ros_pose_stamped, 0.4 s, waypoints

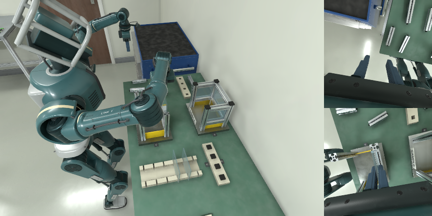R 448 23 243, 0 21 -98, 100 -1 0, 5. L 312 467 260, 1 2 -100, -2 -100 -2, 43. Base. Camera 302 -679 857, 14 67 -73, 98 -21 0
right_pose: {position: {x: 0.4480, y: 0.0225, z: 0.2425}, orientation: {x: -0.706, y: -0.701, z: -0.074, w: 0.073}}
right_gripper: {position: 0.0047}
left_pose: {position: {x: 0.3125, y: 0.4674, z: 0.2605}, orientation: {x: -1.000, y: 0.008, z: -0.003, w: 0.008}}
left_gripper: {position: 0.0429}
base: {forward: 0.0000, left: 0.0000, turn_left: 0.000}

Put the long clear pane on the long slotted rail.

right_pose: {position: {x: 0.4480, y: 0.0221, z: 0.1934}, orientation: {x: -0.706, y: -0.701, z: -0.072, w: 0.072}}
right_gripper: {position: 0.0004}
left_pose: {position: {x: 0.3123, y: 0.4673, z: 0.2608}, orientation: {x: -1.000, y: 0.008, z: -0.003, w: 0.008}}
base: {forward: -0.0001, left: -0.0002, turn_left: 0.000}
